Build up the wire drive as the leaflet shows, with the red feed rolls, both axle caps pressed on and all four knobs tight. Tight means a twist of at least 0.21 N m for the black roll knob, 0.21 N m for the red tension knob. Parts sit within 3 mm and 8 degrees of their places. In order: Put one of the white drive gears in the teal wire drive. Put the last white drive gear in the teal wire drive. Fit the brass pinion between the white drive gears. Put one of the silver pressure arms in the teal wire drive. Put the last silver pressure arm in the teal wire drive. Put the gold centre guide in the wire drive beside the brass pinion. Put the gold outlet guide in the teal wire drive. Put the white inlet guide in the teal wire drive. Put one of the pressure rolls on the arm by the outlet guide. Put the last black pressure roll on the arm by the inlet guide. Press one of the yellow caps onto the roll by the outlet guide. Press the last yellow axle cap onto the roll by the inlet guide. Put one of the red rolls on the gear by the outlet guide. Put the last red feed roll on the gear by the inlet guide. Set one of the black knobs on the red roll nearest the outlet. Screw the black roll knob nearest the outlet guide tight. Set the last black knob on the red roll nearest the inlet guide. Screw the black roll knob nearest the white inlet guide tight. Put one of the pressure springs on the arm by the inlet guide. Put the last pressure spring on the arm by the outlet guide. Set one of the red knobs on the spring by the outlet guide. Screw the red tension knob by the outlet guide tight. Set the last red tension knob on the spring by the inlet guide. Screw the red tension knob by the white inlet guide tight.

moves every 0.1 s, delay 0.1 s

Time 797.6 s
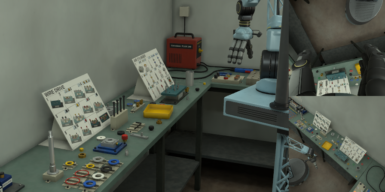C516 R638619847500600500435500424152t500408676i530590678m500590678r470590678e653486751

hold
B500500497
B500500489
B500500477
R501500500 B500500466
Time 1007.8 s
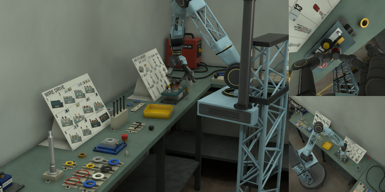C516 R555674926508600502598492518019t500475659i530595676m500517660r470595676e553534834

R500501500500549498500
R500501500500549498500t500509495m500489494r500499500
R500501500499544498500t500504498m500495498
R500501500498536498500t500499500m500499500r500501500
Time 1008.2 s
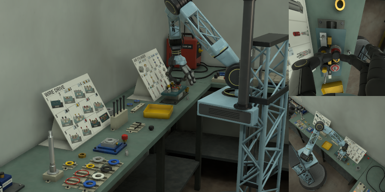C516 R555674926509599495584490447019t500475659i530595676m500517660r470594677e542543833

R500500501499513499500m500501500r500501500
R500498501501485501500t500498500
R500497500501465502500m500501499
R501496500501455501500t500497500m500501499e522480498
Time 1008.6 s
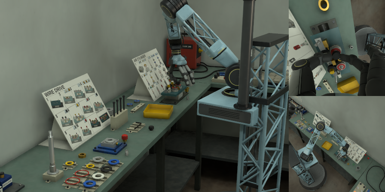C516 R555674926509599494582490443021t500474659i530595676m500519661r470596676e544541833

R500497500501451501500t500495500i500512494m500507500r500512493e525479500
R500498499500450501500t500496499i500517491m500507500r500520488
R501499500500451501500t500499499i500517490r500521487
R500500501500451500500i500516489r500516489
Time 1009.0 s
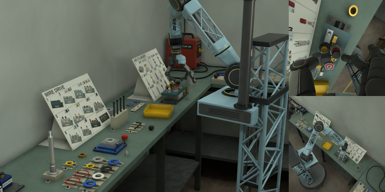C516 R555673926509600500600491504029t500471658i530604671m500523660r470605671e552534834

R500500500500451500500t500501500i500514490r500511492
R500499500501452500500i500510492r500507494
R500499500501454499500i500506495
R500500499501455499500r500503498
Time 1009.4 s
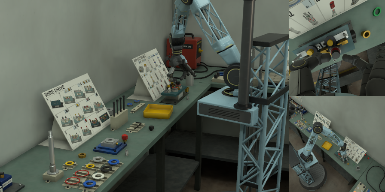C516 R555673927506600506569491571031t500471658i530622659m500526660r470623659e565527837

R500500499502456500500r500504496
R501499500502458500500r500503497
R500499499502460500500
R499500500502461500500
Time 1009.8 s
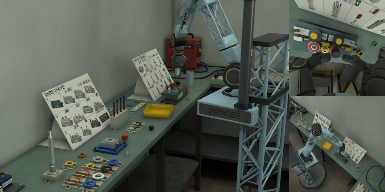C516 R554673926500599512501488599031t500471658i530625657m500526660r470624657e579522840

R501500500502463501500
R501500500502465502500
R501499500502465502500
R501499500501466501500
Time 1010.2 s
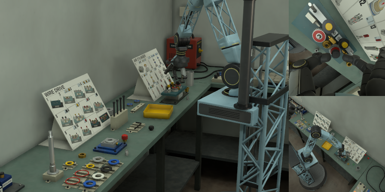C516 R554673926492599513448484584031t500471658i530625657m500526660r470625657e590519844

R501500500501466501500
R500501500501466502500
R501500500500466502500e515501512
R501500500500466502500
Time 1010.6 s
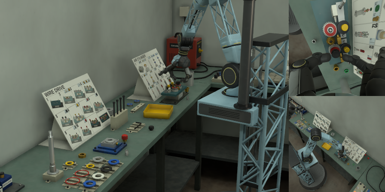C516 R554673926485598510416482551031t500471658i530625657m500526660r470625657e596519848

R500500500500465501500
R500500501500463501500
R500500501499460501500
R500500501499458501500
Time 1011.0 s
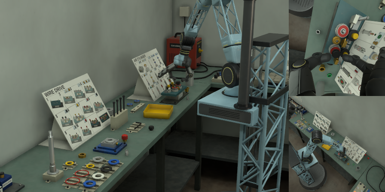C516 R554673926481598499402481492031t500471658i530625657m500526660r470625657e602521856

R500500501499455500500
R500500500500451499500
R499502500501449499500
R499503500501448499500
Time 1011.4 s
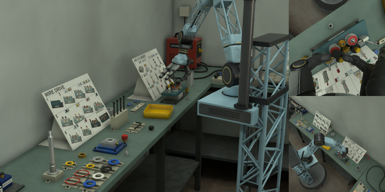C516 R554673926487598486432481429031t500471658i530625657m500526660r470625657e605524864

R499504499501452499500t500504500m500496500
R500504499501461499500t500505500m500495500
R500503499501475499500t500505500m500495500
R499501500501490500500t500504500m500495500
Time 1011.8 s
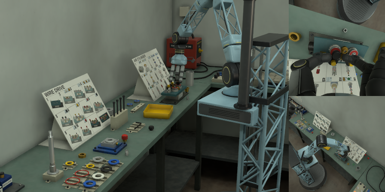C516 R554675925498598483490483402024t500475658i530625657m500522660r470625657e605527869

R500500500t500503500m500495500
Rt500498500m500495500
Rt500500499m500497499
Rt500504497i500494505m500493496r500494505
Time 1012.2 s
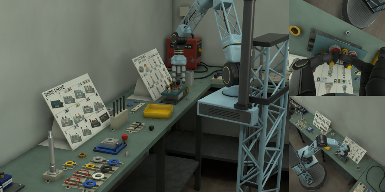C516 R554675925499599483495483402020t500475658i530625657m500519661r470625657e605527869

Rt500508496i500493506m500489493r500493506
R500501500500509500500i500493506m500488493r500493506
R500501500499522500500t500509496i500492506m500486493r500492506
R500500500498536500500i500492506r500492506
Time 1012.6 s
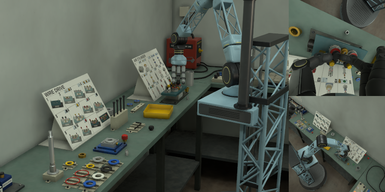C516 R554675925498599484489483402020t500476658i530619662m500519660r470619662e605527868

R500501500498547501500i500492506r500492506
R500501500498552501500i500492505r500492505e496493486
R499501500499553501500i500492505r500492505
R499501500500551501500i500493504m500485492r500492505
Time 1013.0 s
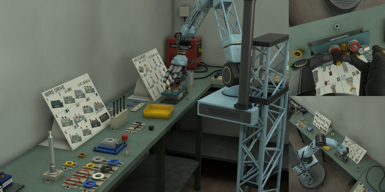C516 R554675926485598487425481437020t500476657i530608670m500519661r470608670e603524862

R499501500500548501500i500492504r500492505
R499501500500545500500
R499501501500541499500i500494503
R499500501500538499500i500494502r500499500
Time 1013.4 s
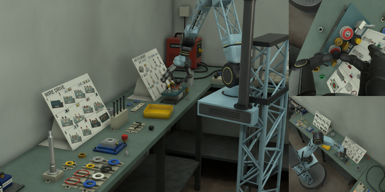C516 R554675926480598499402480495019t500476657i530600674m500519660r470600674e601521856

R499500501500537499500
R499500501499536499500
R499500502499534499500r500498501
R499500502499534499500
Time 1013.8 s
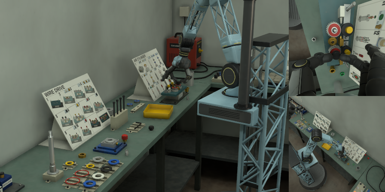C516 R554675926485598510419482555019t500476658i530594676m500518660r470599675e593520848

R500500502499535499500r500497501
R500500502498536499500
R500500502498536498500
R501500502498538499500r500499500e470507488
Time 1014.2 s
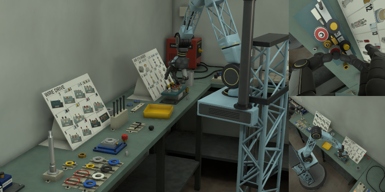C516 R554675926493599513459485590019t500476658i530594676m500518660r470596676e584521843

R501500502498539499500
R501500501498541499500
R501500501498543500500
R501500501498544501500
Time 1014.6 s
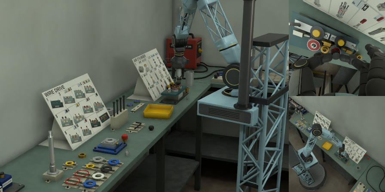C516 R554675926502599511519489598019t500475659i530594676m500517660r470595676e571525839

R500500501498545501500
R500500500499546500500
R500500500499548500500
R500500500499549500500
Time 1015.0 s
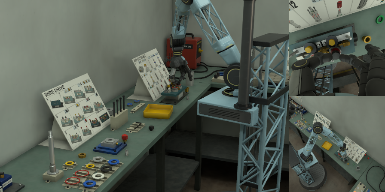C516 R555675926507600506578491562018t500475659i530594676m500517660r470595676e559530836

R500500500500549500500
R500500500500549499500
R500500500500549499500
R500500501500549498500e469524495
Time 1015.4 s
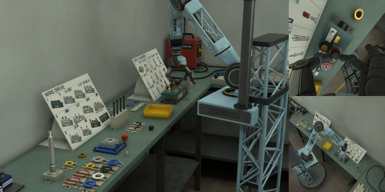C516 R555675926509600500600491501018t500476659i530594676m500517660r470595676e550536833

R500500501499547498500t500507497m500491496
R500501501499541498500t500502499m500497499
R500500501499529499500t500499500m500500499
R500499501500502500500
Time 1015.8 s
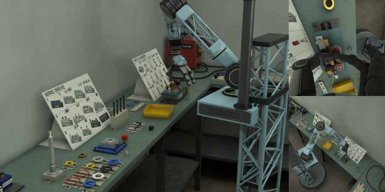C516 R555675926509599493576489436018t500476658i530594676m500518660r470595676e539546832

R500498500500476501500t500498500m500501499
R501496500501460501500t500497500
R500496500501453501500t500496500i500507497m500505500r500507497e524478498
R500497500500451501500t500495500i500515492m500507500r500516491e526478500
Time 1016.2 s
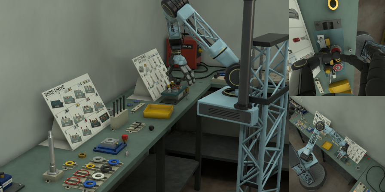C516 R555674926509600497593490465022t500474658i530594676m500519660r470595676e545540832

R500499500500451501500t500497500i500521488r500517491
R500500500500451501500t500499500i500517490r500516490
R500499500500451500500i500512492r500514490
R500499500501451500500i500510493r500512491
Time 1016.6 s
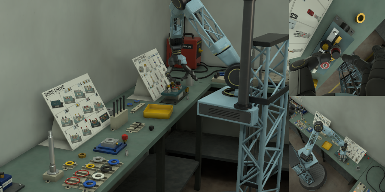C516 R555673926508600502595491530031t500471658i530614665m500525660r470612667e555533834

R500500500501452500500i500508494
R500500500501454499500r500504496
R500500499502455499500i500502498
R500499499502455500500r500501499
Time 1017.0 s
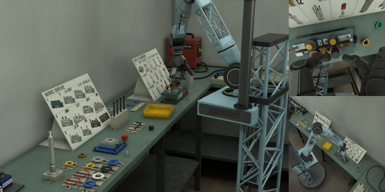C516 R554673926505599509542490590031t500471658i530624658m500526660r470623658e570525838

R501499500502458500500i500502498
R501500501502460500500
R500500500502462500500
R501499499502464501500
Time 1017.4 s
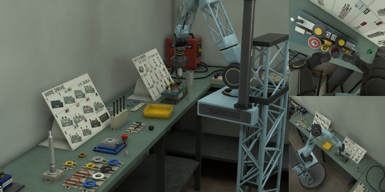C516 R554673926498599513479487597031t500471658i530622659m500526660r470625657e582521841

R500499499502465502500i500503497
R500500500501465502500
R501500500501465501500e518498511
R501500500501466502500
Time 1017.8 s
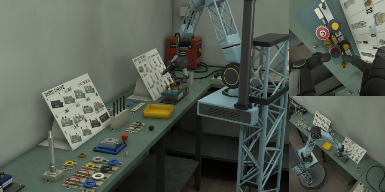C516 R554673926489599512432484571031t500471658i530622659m500526660r470625657e591519846

R501500500500466502500
R501500501500465502500
R500500501500463501500
R500500500500463501500
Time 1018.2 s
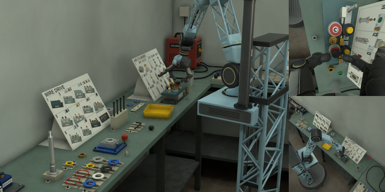C516 R554673926482598506407481532031t500471658i530622659m500526660r470625657e597519850

R501500500500461501500
R501500501499458501500
R500500501499456500500
R499501501500452500500
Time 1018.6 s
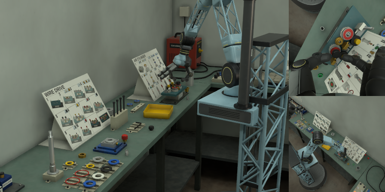C516 R554673926481598495406480473031t500471658i530622659m500526660r470625657e602521858

R499501500500449499500e500509517
R500502500501448499500
R499504499501450499500t500503500i500502498m500497500
R500504499501458499500t500505500m500495500
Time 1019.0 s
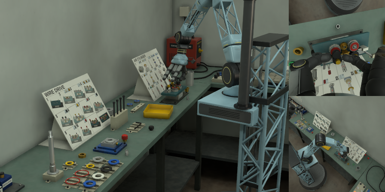C516 R554674926492598484459482410031t500471658i530622659m500526660r470625657e604526866

R499504500502470499500t500505500
R499502499501486499500t500504500i500503497m500495500
Rt500503500m500495500
R500500500t500498499m500495500
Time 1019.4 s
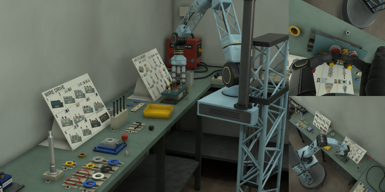C516 R554675925499599484495483402022t500475658i530621660m500521660r470625657e603527868

Rt500499499m500499500
Rt500502498i500503497m500496498r500498502
Rt500506497i500499500m500491495r500493506
R500500500500505500500t500509496i500495504m500487493
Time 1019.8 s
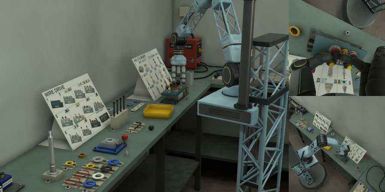C516 R554675925499599483494483402021t500475657i530620661m500519660r470624658e603527868

R500500500499518501500i500494505r500492506
R500500500499532501500t500509496i500495504m500486493r500492506
R500500500498544501500i500496503r500492506
R500501500498551501500r500492505
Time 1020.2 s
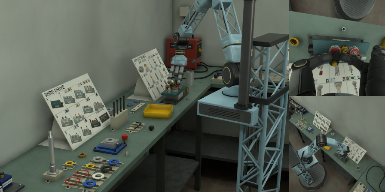C516 R554675925491598484452482414020t500476657i530611668m500519660r470613666e603526866

R500501500499552501500i500497502r500492505
R499501500499551501500r500492505e493492482
R499501501499548500500m500485492r500492505
R499500501500546500500t500508497i500499500r500492504
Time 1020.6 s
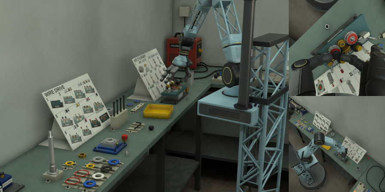C516 R554675926481598493408480465020t500476657i530608670m500519661r470605671e602523861

R499500501500542500500
R499500501500539499500i500497501r500496502
R499501501500537499500i500494503r500496502
R499501501500536499500t500509496i500493504
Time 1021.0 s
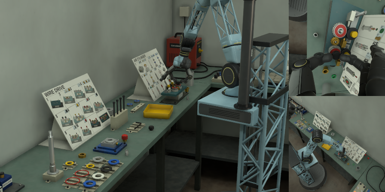C516 R554675926482598506408481534019t500476658i530605671m500518660r470597675e596520851

R500501502499535498500i500493504m500487493
R500500502499534498500
R500500502499535499500
R501500502498535499500
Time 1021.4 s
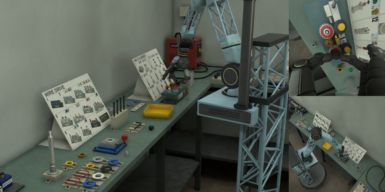C516 R554675926488599512433483572019t500476658i530599675m500518660r470595676e590520847

R501500502498535498500
R501500502498537499500
R501500502498539499500
R501500501498540499500e469510489
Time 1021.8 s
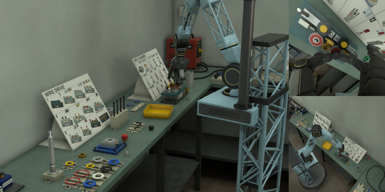C516 R554675926497599513483487598019t500475658i530598675m500517660r470595676e581522842

R501500501498542500500
R501500501498544500500
R501500501498545500500
R501500500499546501500
